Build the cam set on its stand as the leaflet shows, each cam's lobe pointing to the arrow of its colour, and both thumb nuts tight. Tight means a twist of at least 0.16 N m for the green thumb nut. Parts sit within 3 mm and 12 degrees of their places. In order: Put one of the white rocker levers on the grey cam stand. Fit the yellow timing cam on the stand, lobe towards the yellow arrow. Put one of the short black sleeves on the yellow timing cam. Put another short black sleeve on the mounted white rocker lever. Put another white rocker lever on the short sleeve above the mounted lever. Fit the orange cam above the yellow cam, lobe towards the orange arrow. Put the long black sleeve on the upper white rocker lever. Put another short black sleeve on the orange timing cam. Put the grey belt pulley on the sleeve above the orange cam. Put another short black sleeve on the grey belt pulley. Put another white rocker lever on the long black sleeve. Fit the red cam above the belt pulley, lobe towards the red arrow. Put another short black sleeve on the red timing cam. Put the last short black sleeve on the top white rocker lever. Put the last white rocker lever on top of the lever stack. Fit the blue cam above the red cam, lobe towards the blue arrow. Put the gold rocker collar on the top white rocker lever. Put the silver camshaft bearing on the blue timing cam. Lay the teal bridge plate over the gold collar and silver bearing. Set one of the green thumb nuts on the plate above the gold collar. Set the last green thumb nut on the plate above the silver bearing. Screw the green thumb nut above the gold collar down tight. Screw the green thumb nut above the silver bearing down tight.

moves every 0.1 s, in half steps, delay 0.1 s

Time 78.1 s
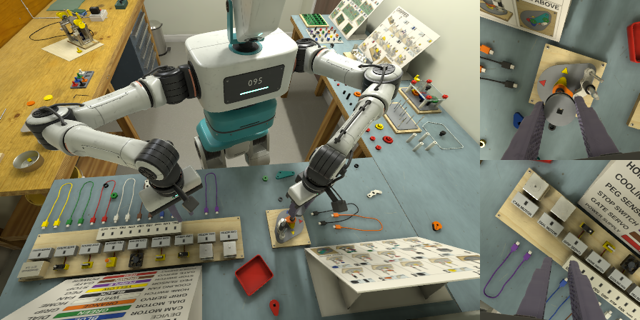C554 R463645313500600500419500441024e394589343 L549659324500600500416500446042e595581383

L500502500
hold
hold
L500508500
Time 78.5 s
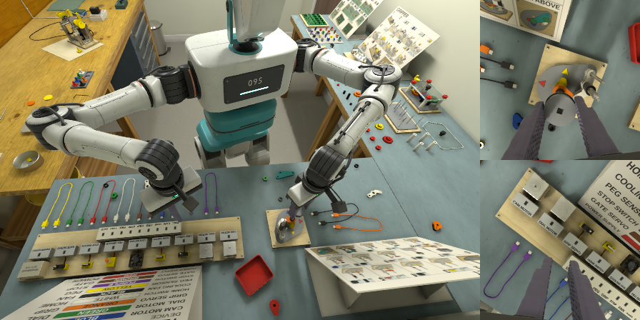C554 R463645313500600500419500441024e394589343 L549660324500600500416500446042e595581383

L500518500
L500534500
L500548500
L499556499
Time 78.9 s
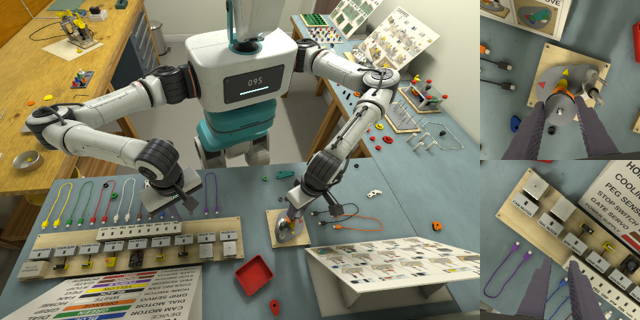C554 R463645313500600500419500441024e394589343 L549666324500600501416500446042e595584382

L500554500499500499500e496524493
L500540500e496512496
L500522500
L500510500
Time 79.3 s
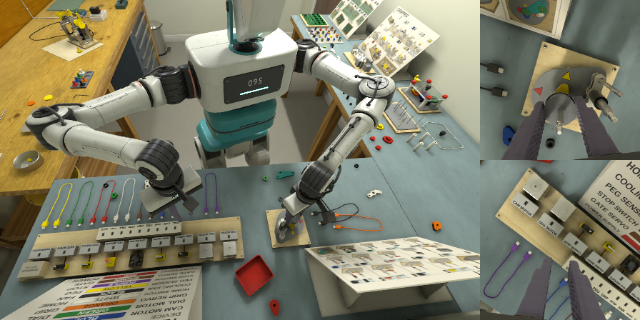C554 R463645313500600500419500441024e394589343 L549676324500600500416500446042e594589381

hold
hold
L500502500500500500510
L500502500500500500507
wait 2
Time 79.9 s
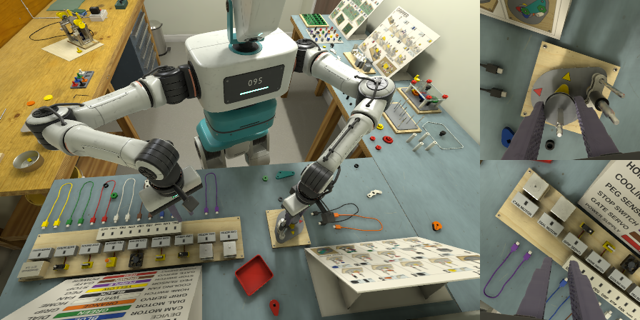C554 R463645313500600500419500441024e394589343 L549676324500600500416500446047e594589381

hold
hold
R506502503500500500506 L500492500
R516506507 L501480499
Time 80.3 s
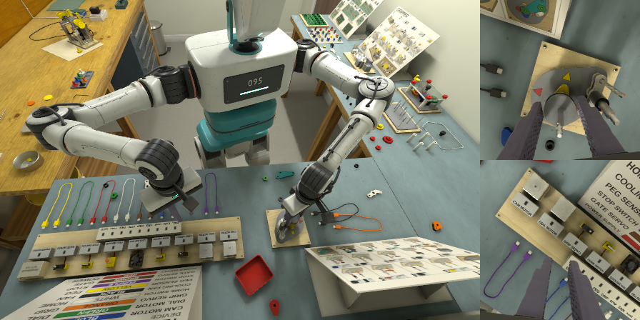C554 R463645313500600500419500441024e394589343 L549677325500600500416500446049e594589381

R534514514 L501460499
R556522523 L500436500
R576530531 L500420500
R590538539e566490455 L501420501e499456510
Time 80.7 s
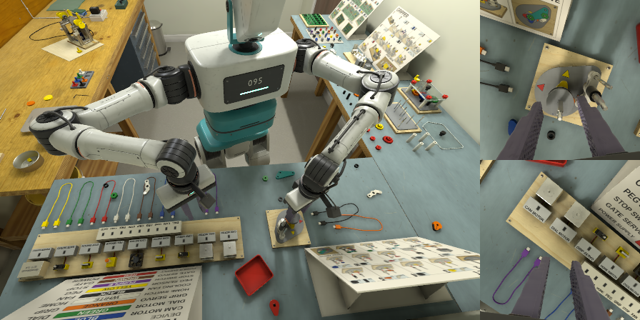C554 R472649317500600500419500441030e399588339 L549665324500600500416500446049e595585382

R598540542e576490453 L513436510
R598538542e588496455 L533462521
R600540543 L556480537
R601540542 L579488551
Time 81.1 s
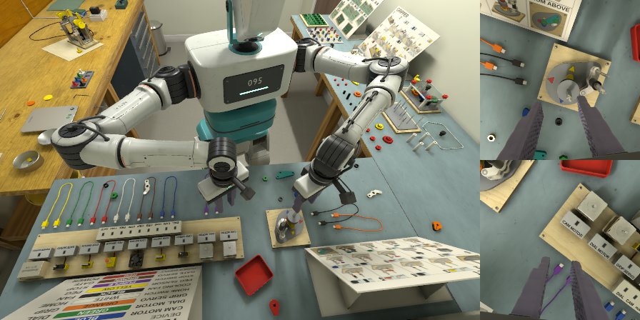C554 R494658327499600500419499441030e416587328 L554653328500600500416500446049e598578386

R601540542 L590490559
R598540542 L595492563e572494575
R598540542 L595492563e565496579
R600540541 L595490563e559504582
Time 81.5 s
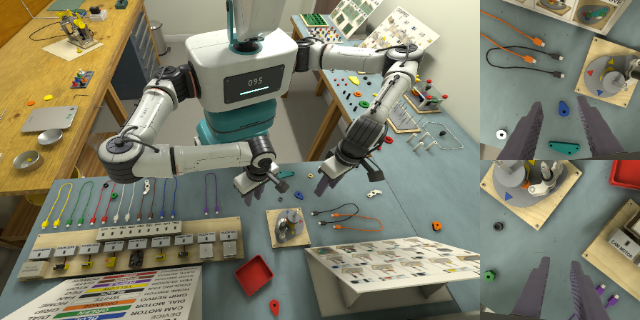C554 R516667337499600500419499441030e440589322 L574651341500600499416500446049e614576401

R598540542 L596490565e553506587
R597540541 L596490565e545508588
R581546534 L595490563e538512587
R556556523 L595490563e533518587
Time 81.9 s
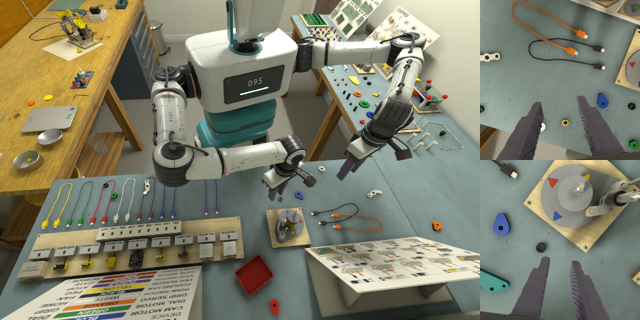C554 R537676346499600500419500441030e464595323 L595649356500600499416499446049e627578421

R533554512 L595490563e526518589
R513540504 L595490563e519520585
R503524500 L595490563e513522579
R500510497 L595492563e507522573
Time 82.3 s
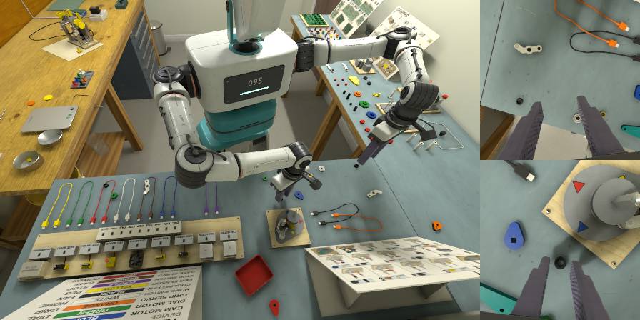C554 R543686349500600500419500441030e474601326 L616647370500600499416499446049e633582441

L590492559
L580492552
L562492540
L541496526
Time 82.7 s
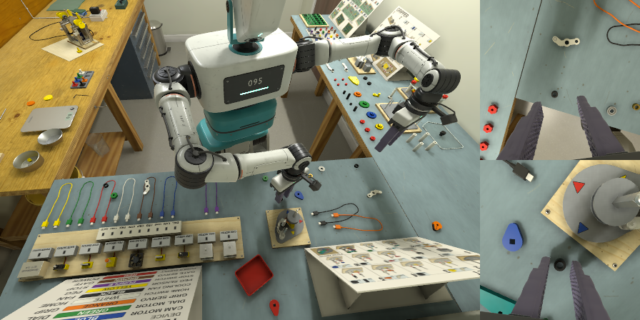C554 R543687349500600500419500441030e474602326 L634645383500600499416499446049e633587457

L521498512
L509500506
L501500501
hold
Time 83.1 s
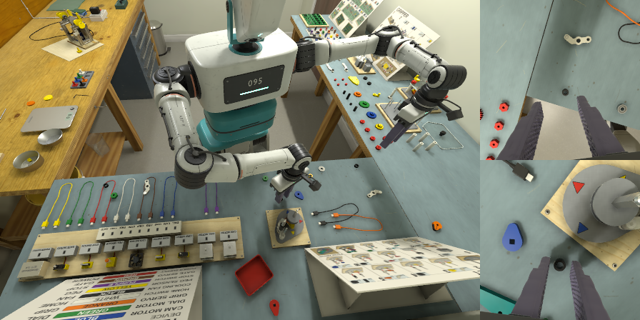C554 R543687349500600500419500441030e474602326 L639645386500600500416500446049e633589460

hold
R499508501
R499516504
R500520503
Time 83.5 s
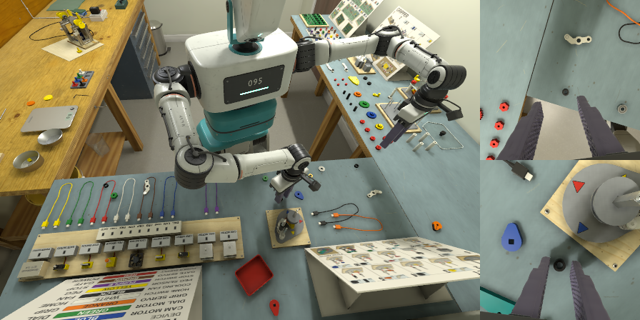C554 R543688349500600500419500441030e474602326 L638645386500600500416500446049e633589460

R500518500
R500510500
hold
hold
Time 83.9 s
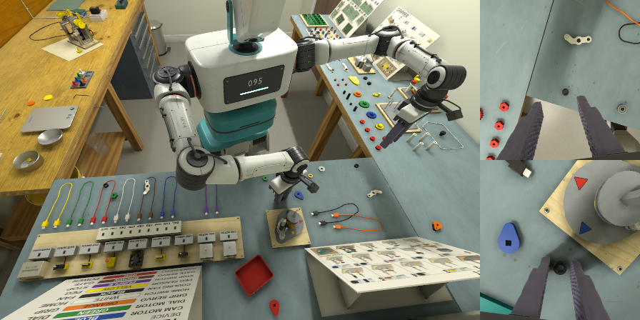C554 R543691349500600500419500441030e474604326 L638645386500600500416500446049e633589460

R500500500500500500470
hold
hold
hold
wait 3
